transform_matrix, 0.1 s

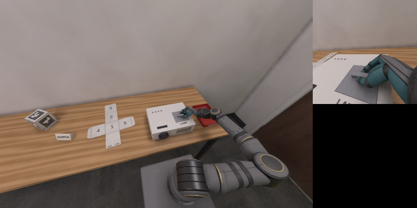R 426 -142 102, 1 82 -57, 100 -3 -1, 4, tips 15 27 104, 15 48 105, 6 38 53. Base. Camera 15 140 695, 68 -16 -72, -23 -97 0
matrix: 0.026 1.000 0.014 0.426 0.568 -0.026 0.823 -0.142 0.823 -0.013 -0.568 0.102; gripper: 0.004; thumb: 0.015 0.027 0.104; index: 0.015 0.048 0.105; middle: 0.006 0.038 0.053
base: 0.000 0.000 0.000

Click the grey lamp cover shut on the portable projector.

matrix: 0.032 0.999 0.002 0.426 0.576 -0.020 0.817 -0.142 0.817 -0.025 -0.576 0.102; gripper: 0.000; thumb: 0.013 0.036 0.101; index: 0.015 0.038 0.101; middle: 0.005 0.038 0.053
